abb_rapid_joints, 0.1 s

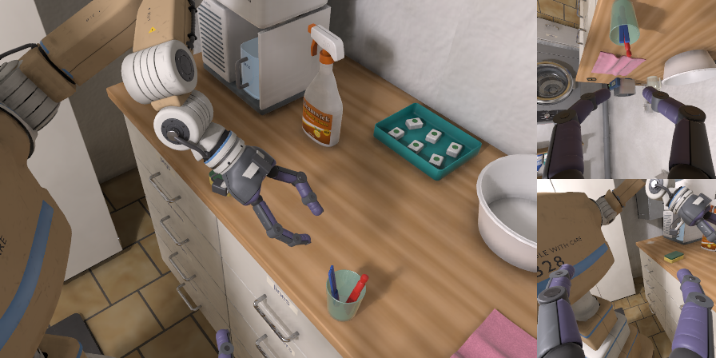R joints 83 36 -73 82 -53 71 150, 350 -69 258, -52 85 -7, 84 50 -23, 126, tips 0 -74 146, 0 74 147. L joints 125 35 -107 128 -67 -28 76, 493 184 211, 77 -16 -62, 24 97 4, 40, tips 0 29 146, 0 -28 147. Torso joints 470. Camera 501 -295 784, -10 70 -71, 99 14 0
T_ROB_R: MoveAbsJ [82.6,35.6,-73.0,81.6,-52.7,70.7,150.2], vmax, fine, tool0;
T_ROB_R: g_MoveTo 126.1;
T_ROB_R: Set_thumb [0.0,-74.4,146.1];
T_ROB_R: Set_index [0.0,73.6,146.7];
T_ROB_L: MoveAbsJ [125.2,35.3,-106.8,128.3,-66.8,-27.9,76.5], vmax, fine, tool0;
T_ROB_L: g_MoveTo 40.2;
T_ROB_L: Set_thumb [0.0,28.7,146.3];
T_ROB_L: Set_index [0.0,-28.1,146.8];
Set_torso [470.0];

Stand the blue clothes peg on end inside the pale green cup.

T_ROB_R: MoveAbsJ [82.6,35.6,-72.9,81.7,-52.7,70.6,150.2], vmax, fine, tool0;
T_ROB_L: MoveAbsJ [125.5,35.3,-106.6,128.6,-67.1,-27.8,76.8], vmax, fine, tool0;
T_ROB_L: Set_thumb [0.0,28.6,146.3];
T_ROB_L: Set_index [0.0,-28.2,146.8];
